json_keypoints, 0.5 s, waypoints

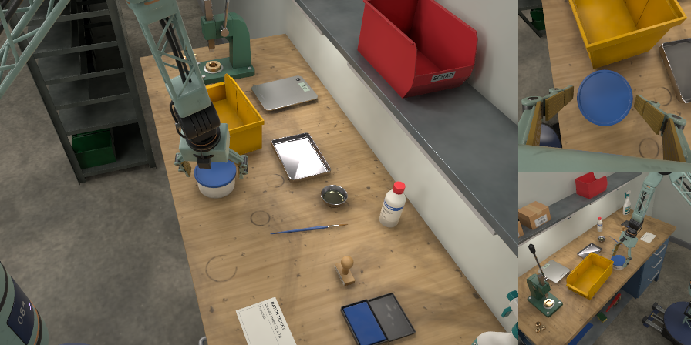R 678 288 63, 14 36 -92, 93 -36 0, 148. Camera 521 -649 1007, 21 67 -71, 95 -31 -1
{"arm": {"points": [661.2, 245.3, 174.0, 599.4, 318.7, 63.3, 756.1, 257.7, 63.0]}}

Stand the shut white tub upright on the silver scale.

{"arm": {"points": [659.2, 236.5, 170.2, 619.6, 311.0, 63.4, 739.0, 264.5, 63.6]}}
